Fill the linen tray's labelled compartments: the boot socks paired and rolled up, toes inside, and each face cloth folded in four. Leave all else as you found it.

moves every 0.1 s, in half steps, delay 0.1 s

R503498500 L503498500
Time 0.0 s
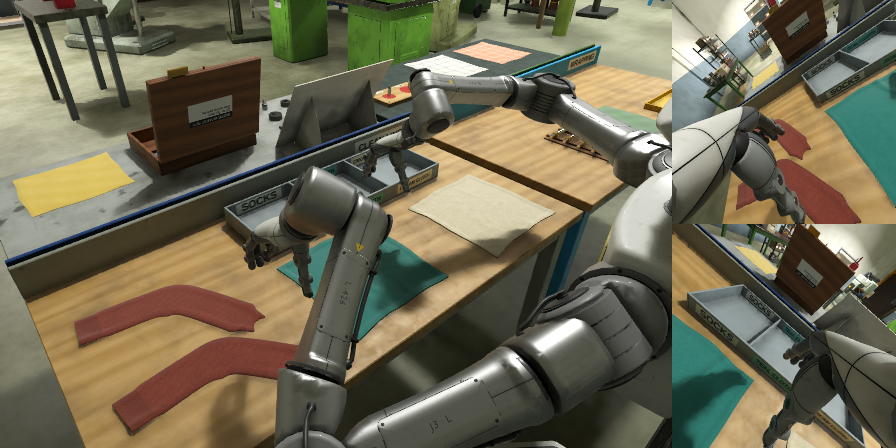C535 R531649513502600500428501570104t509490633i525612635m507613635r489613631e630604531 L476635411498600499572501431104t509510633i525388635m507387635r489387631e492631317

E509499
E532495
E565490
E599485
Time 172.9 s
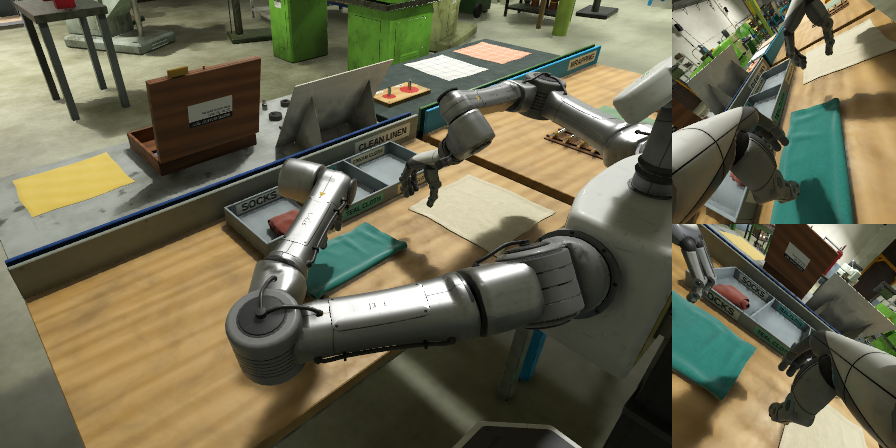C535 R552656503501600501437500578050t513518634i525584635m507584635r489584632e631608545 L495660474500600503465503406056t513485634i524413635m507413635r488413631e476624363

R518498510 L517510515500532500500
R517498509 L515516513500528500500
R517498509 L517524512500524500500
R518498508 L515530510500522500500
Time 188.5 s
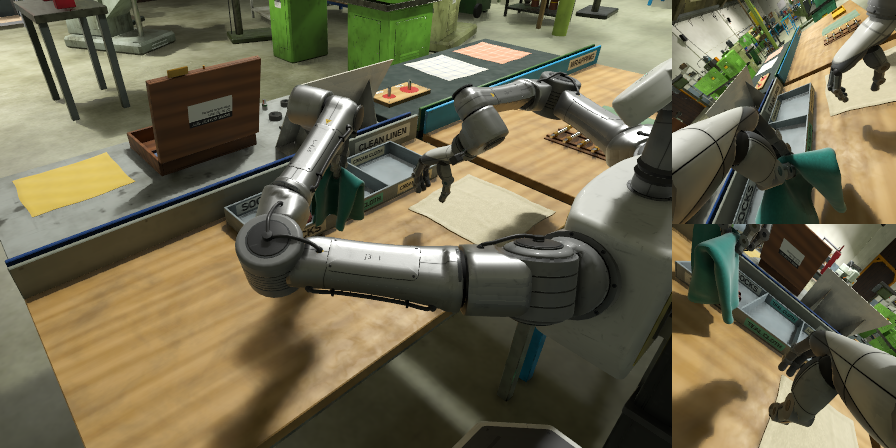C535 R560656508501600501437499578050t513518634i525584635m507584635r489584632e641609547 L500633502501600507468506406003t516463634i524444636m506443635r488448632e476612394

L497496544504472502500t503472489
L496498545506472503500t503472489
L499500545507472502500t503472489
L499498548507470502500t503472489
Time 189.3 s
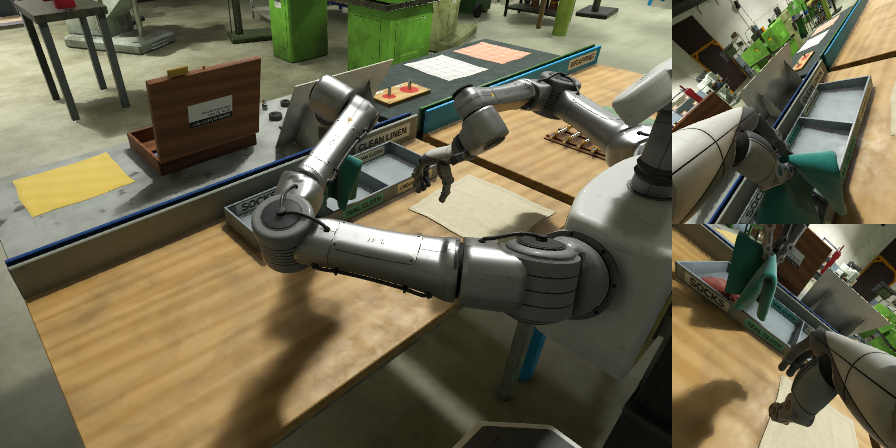C535 R560656508501600501437499578050t513518634i525584635m507584635r489584632e641609547 L498633522496599512507512401003t516463634i524444636m506443636r488448632e480613409

L497500552506472503500t503472489
L497500552506474503500t503472489
L497500552506474503500t503472489
L497498552504474502500t503472489
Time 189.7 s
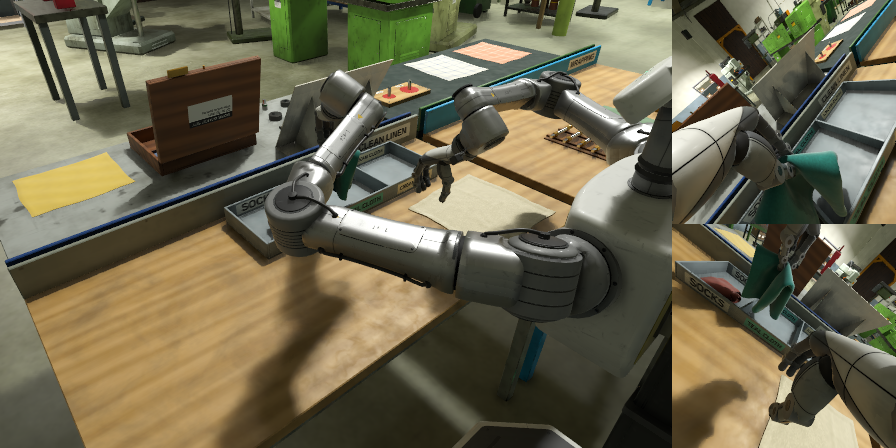C535 R560656508501600501437499578050t513518634i525584635m507584635r489584632e641608547 L497633534493599513525515404003t516463634i524444636m506443636r488448632e484613420

L496502551504476502500t503472489
L496502551506478503500t503472489
L496502548506478503500t503472489
L496502545504478502500t503472489
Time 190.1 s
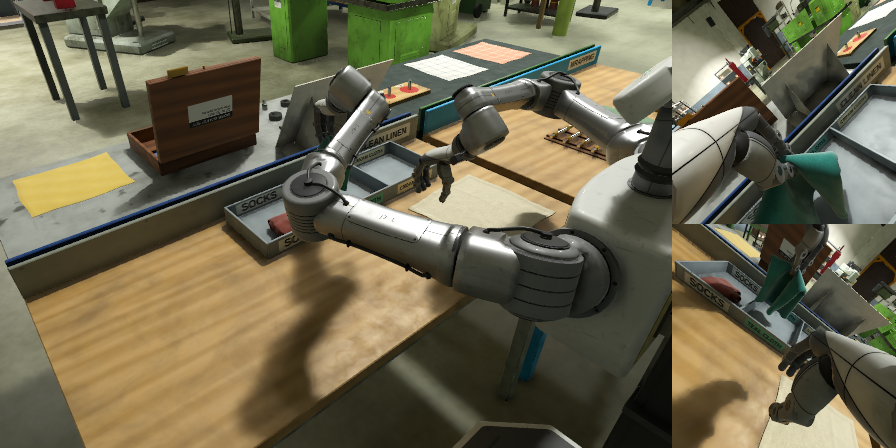C535 R560656508501600501437499578050t513518634i525584635m507584635r489584632e641608547 L496633545490598515540517410003t516463634i524444636m506443636r488448632e491614431

L497502544503480503500t503472489
L497502541503482503500t503472489
L498502538503484503500t503472489
L498502535504484502500t503472489
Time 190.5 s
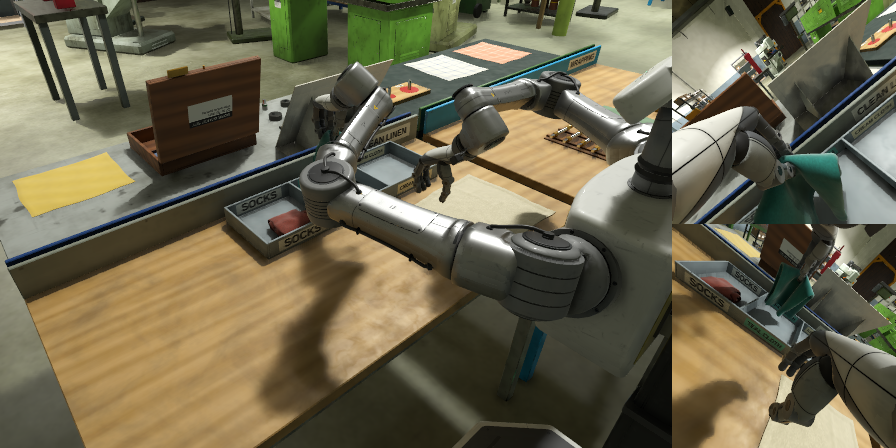C535 R560656509501600501437499578050t513518634i525584635m507584635r489584632e641608547 L495634554488598515552519417003t516463634i524444636m506443636r488448632e498613440

L499502531504486502500t503472489
L499502523504488502500t503472489
L500500511t503472489
Lt503472489
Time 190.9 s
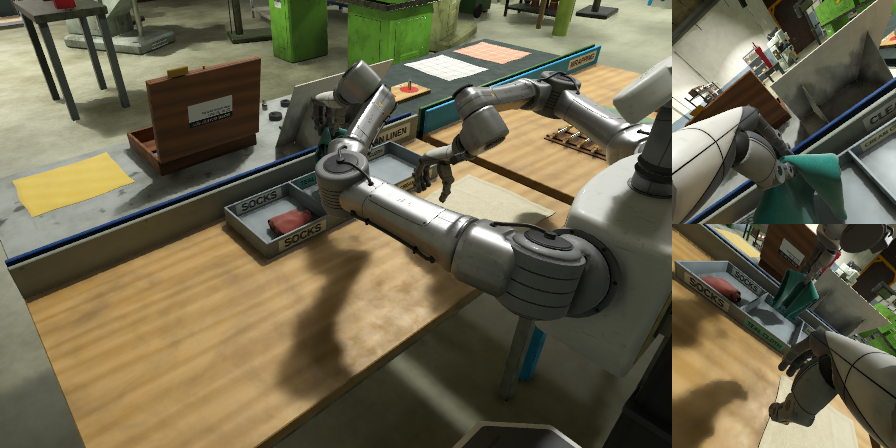C535 R560656509501600501437499578050t513518634i525584635m507584635r489584632e641608547 L494635562486598516560521423003t516463634i524444636m506443636r488448632e504613447

Lt503472489
Lt503472489
Lt503472489
Lt503472489
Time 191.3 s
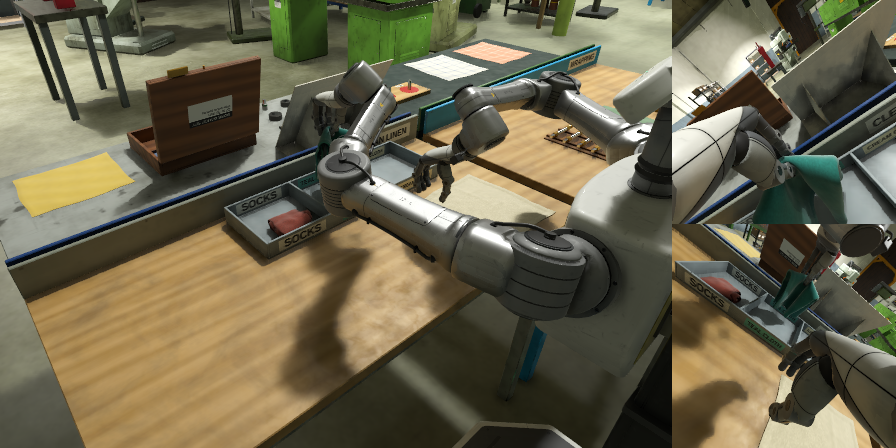C535 R560656508501600501437499578050t513518634i525584635m507584635r489584632e641608547 L494635562485598516561522424003t516463634i524444636m506442636r488448632e505613448

L500498494t503472489
Lt503472489
Lt503472489
L500496497t503472489
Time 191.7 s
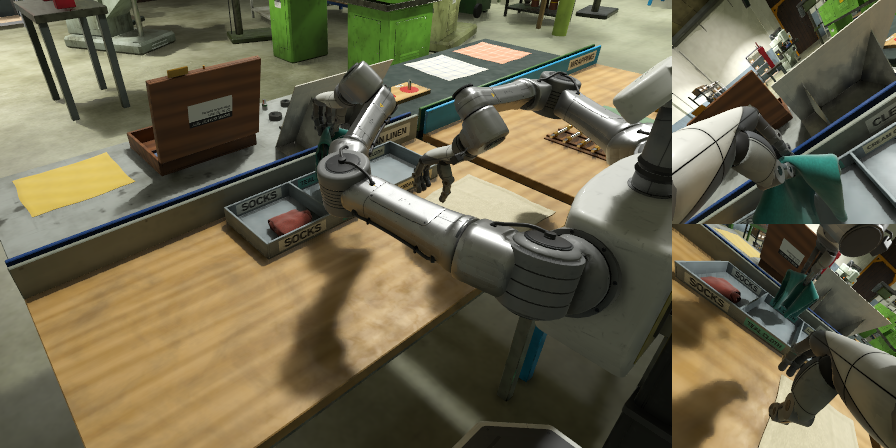C535 R560656509501600501437499578050t513518634i525584635m507584635r489584632e641608547 L494635562485598516561522424003t516463634i524444636m506442636r488448632e505613447

Lt503472489
Lt503472489
Lt503472489
Lt503472489
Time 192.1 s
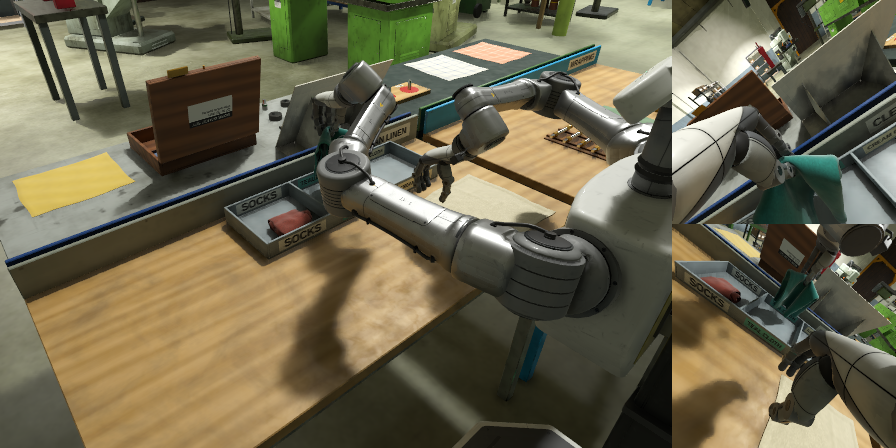C535 R560656509501600501437499578050t513518634i525584635m507584635r489584632e641608547 L494635562485598516561522424003t516463634i524444636m506442636r488448632e505613447

Lt503472489
Lt503472489
Lt503472489
Lt503472489
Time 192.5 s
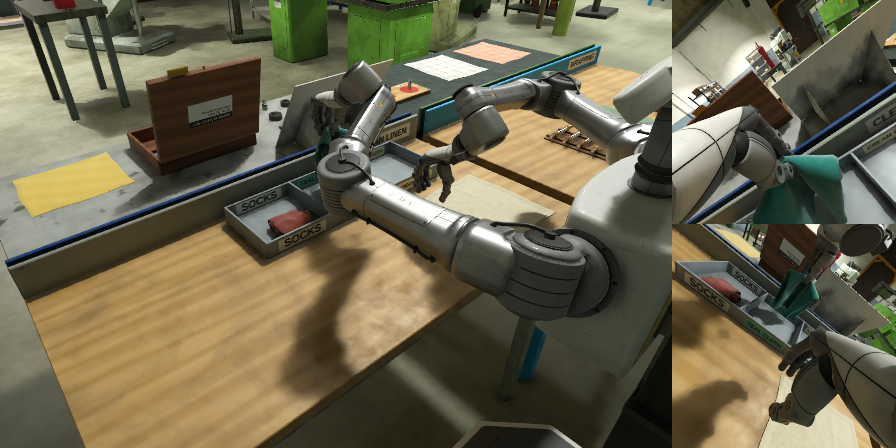C535 R560656509501600501437499578050t513518634i525584635m507584635r489584632e641608547 L494635562485598516561522424003t516463634i524444636m506442636r488448632e505613447

Lt503472489
Lt503472489
Lt503472489
Lt503472489
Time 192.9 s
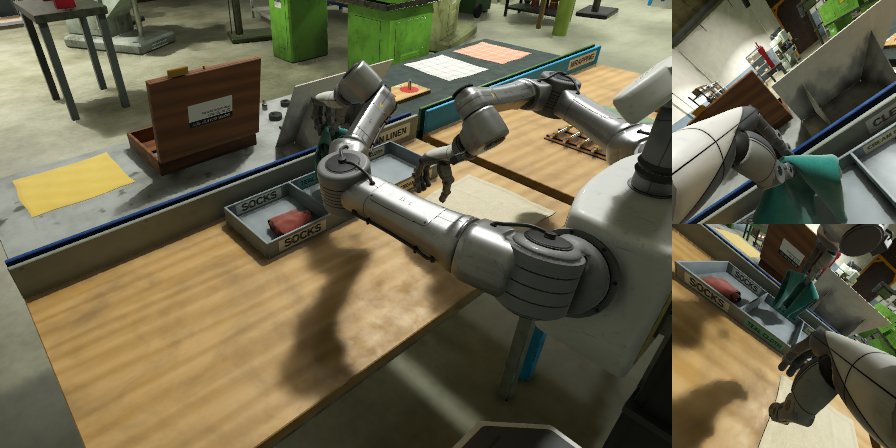C535 R560656509501600501437499578050t513518634i525584635m507584635r489584632e641608547 L494635562485598516561522424003t516463634i524444636m506442636r488448632e505613447

Lt503472489
Lt503472489
Lt503472489
Lt503472489
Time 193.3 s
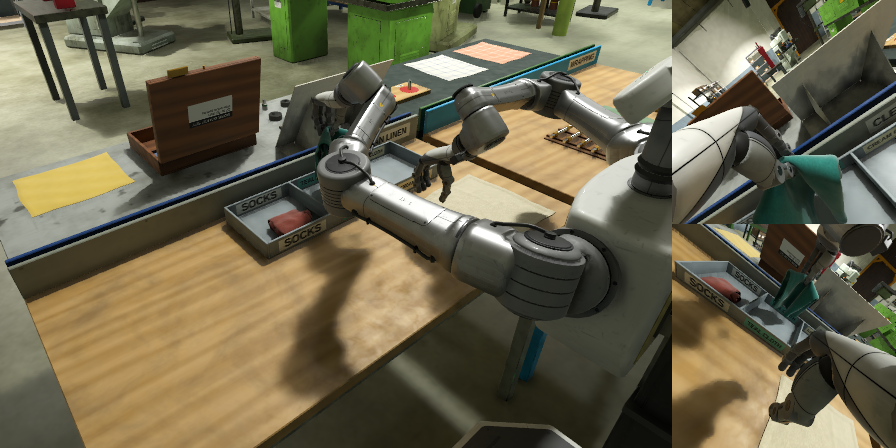C535 R560656509501600501437499578050t513518634i525584635m507584635r489584632e641608547 L494635562485598516561522424003t516463634i524444636m506442636r488448632e505613447

Lt503472489
Lt503472489
Lt503472489
L502498496t503472489
L506498489499498499500t503472489
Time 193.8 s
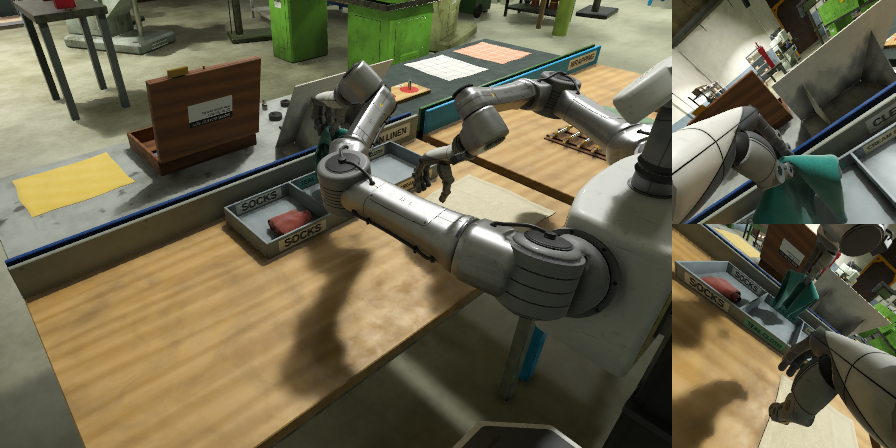C535 R560656509501600501437499578050t513518634i525584635m507584635r489584632e641608547 L494635562485598516561522424003t516463634i524444636m506442636r488448632e505613447

L510496482497498497500t503472489e496492496
L515496475494500497500t503472489
L516498471494500497500t503472489
L522500471496500496500t503472489
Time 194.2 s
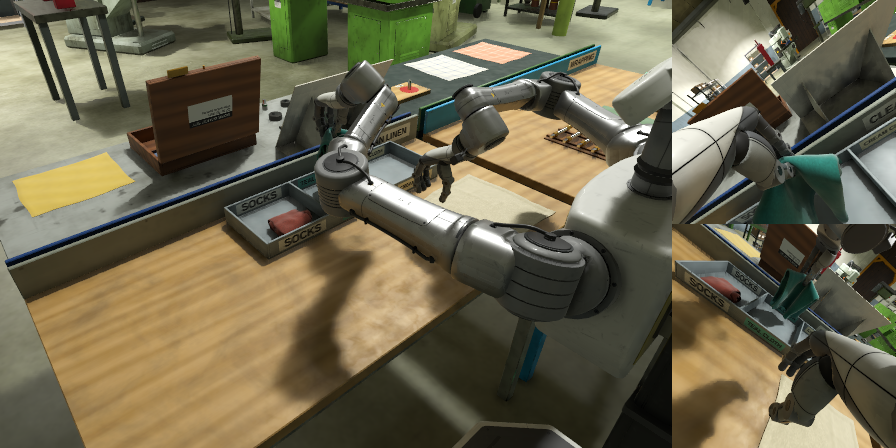C535 R560656509501600501437499578050t513518634i525584635m507584635r489584632e641609547 L496635559486598514561520424003t516463634i524444636m506443636r488448632e503612446

L522500471496500496500t503472489
L522496471496500496500t503472489
L522496471493500496500t503472489
L522498468493498496500t503472489
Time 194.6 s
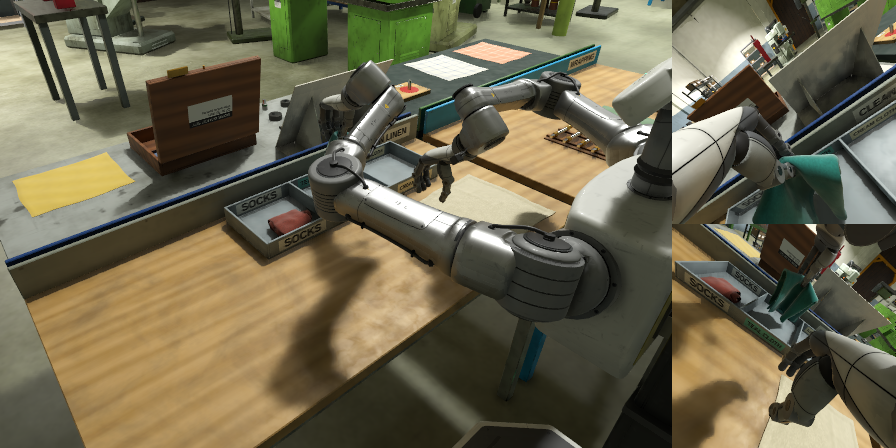C535 R560656509501600501437499578050t513518634i525584635m507584635r489584632e641609547 L500635554489599512561516423003t516463634i524445636m506443636r488448632e500613443

L522498468493498496500t503472489
L524500467495500494500t503472489
L524500467493500493500t503472489
L525500465492500494500t503472489
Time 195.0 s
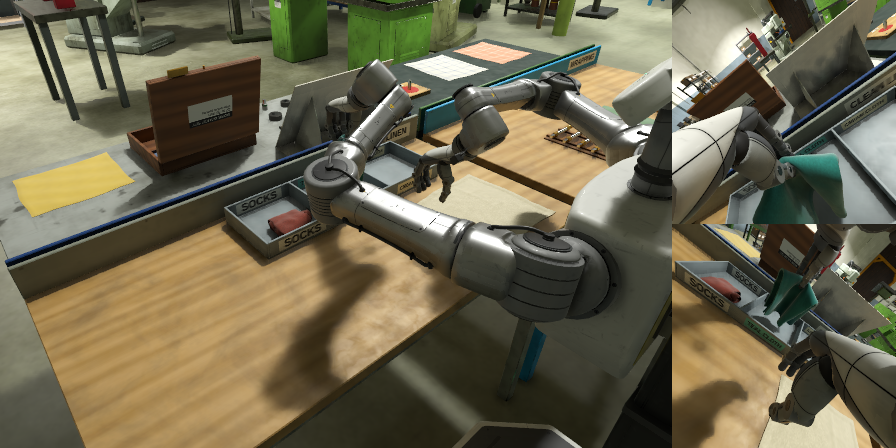C535 R560656509501600501437499578050t513518634i525584635m507584635r489584632e641609547 L505635547492599508562511422003t516463634i524445636m506443636r488448632e498613441

L526498467492500494500t503472489
L526498467492500494500t503472489
L526500467492500494500t503472489e496496496
L526502464492500494500t503472489e494496497
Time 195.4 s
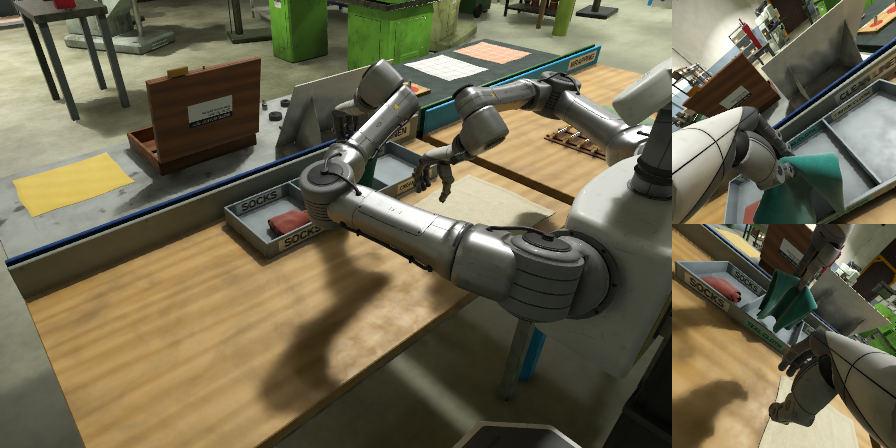C535 R560656509501600501437499578050t513518634i525584635m507584635r489584632e641609547 L510635541496600503562505422003t516463634i524445636m506443635r488448632e497614439

L529504461492500494500t503472489e495500494
L531506460492500494500t503472489e495508491
L532504461493498493500t503472489e496504496
L529508464493498493500t503472489
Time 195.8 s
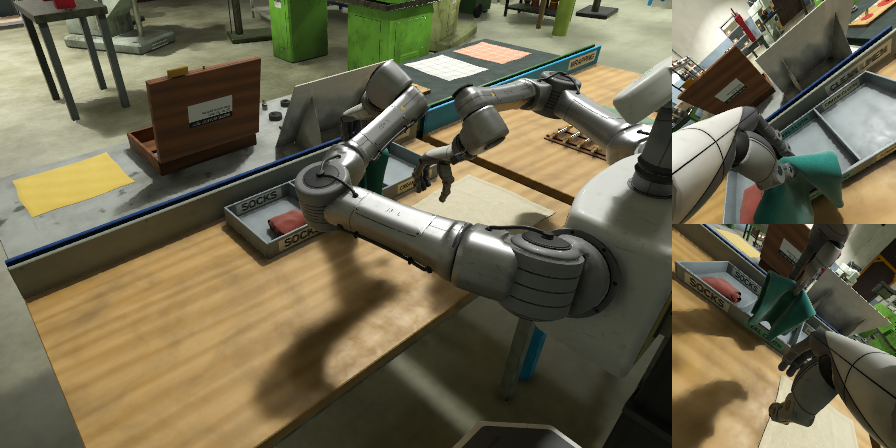C535 R560656509501600501437499578050t513518634i525584635m507584635r489584632e641608547 L516636533499600498562499422003t516464635i524445636m506443635r488448632e495614437

L526510467492500494500t503472489
L521514472490500493500t503472489
L516512479490500493500t503472489
L510514488493500496500t503471489
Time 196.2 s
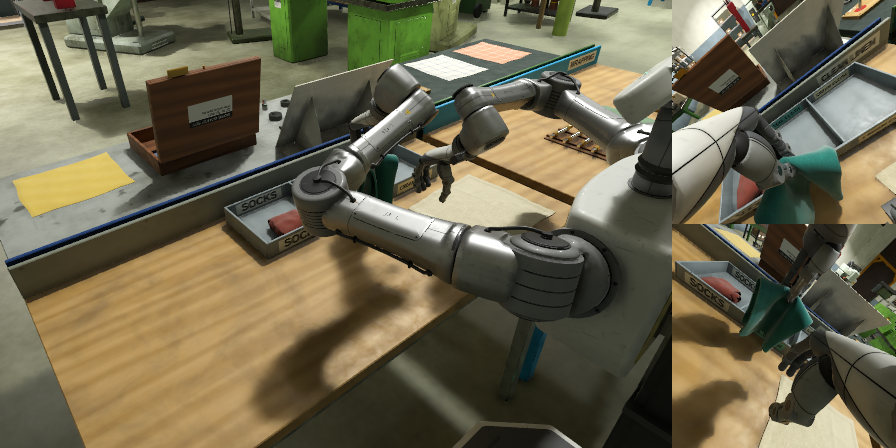C535 R560656508501600501437499578050t513518634i525584635m507584635r489584632e641608547 L521639527504600493562492422003t516464635i524445636m506443635r488448632e494616435

L506518492494500497500t503471489
L503522494496500496500t503471489i497516493m500509496
L502524496496500496500t503471489
L500526497t503471489
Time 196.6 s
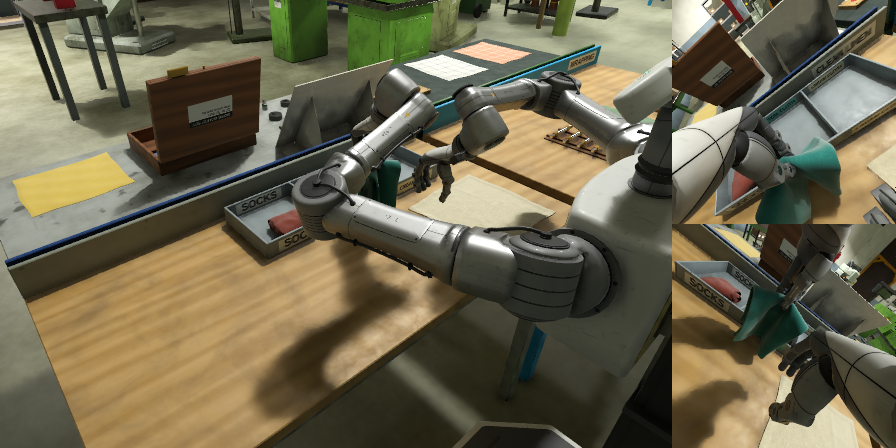C535 R560656509501600501437499578050t513518634i525584635m507584635r489584632e641608547 L523643525507599489562487423003t516464635i523445636m507443635r488448632e494618435

L500526497497500497500t503471489i499517493m499509496
L500526497497500497500t503471489
L499522499t504470488
L493520504t504470488m499509496
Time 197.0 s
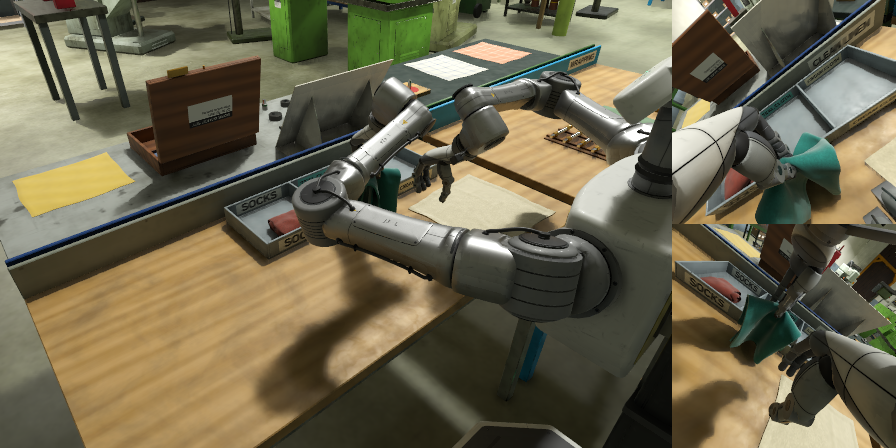C535 R560656508501600501437499578050t513518634i525584635m507584635r489584632e641608547 L523649525509599487561484423003t516464635i522445636m507444635r488448632e494621435

L488518511499498499500t504470488
L485518517t504470488
L487516518499500499500t504469488
L487516518t504469488
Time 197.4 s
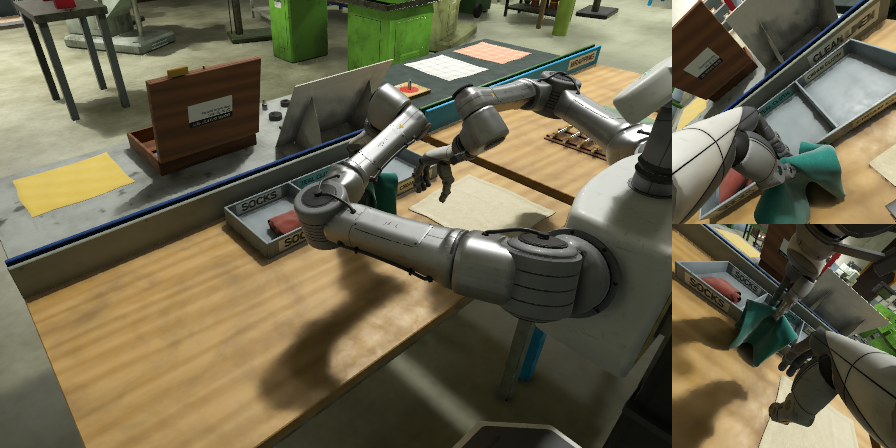C535 R560656508501600501437499578050t513518634i525584635m507584635r489584632e641608547 L521653527510598485562482423003t516465635i521445636m507445635r488448632e495623435

L485514517t504469488i499517493
L485512514t504469488
L485512514t504469488
L485510514t504468488i493513494m499510496
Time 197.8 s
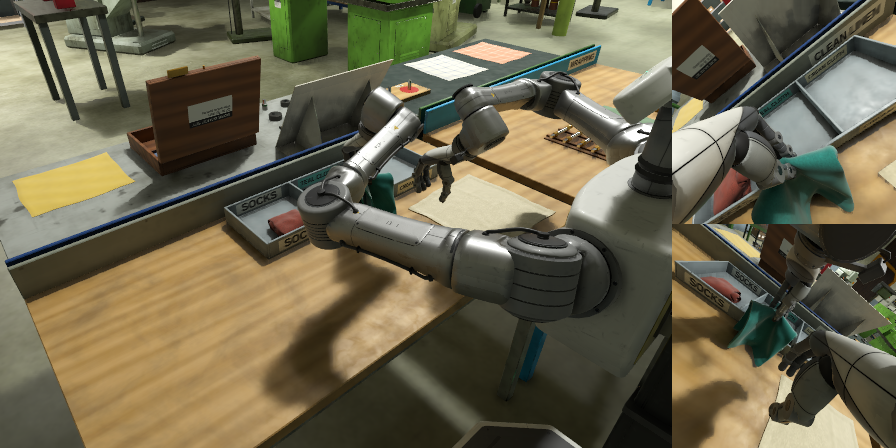C535 R560656509501600501437499578050t513518634i525584635m507584635r489584632e641608547 L518657531511598485561482423002t516465635i529448635m507444636r488448632e496624437

L488510514t504468488
L488508514t504468488
L488508514t504468488i493513494
L490504512t504467488i496516493
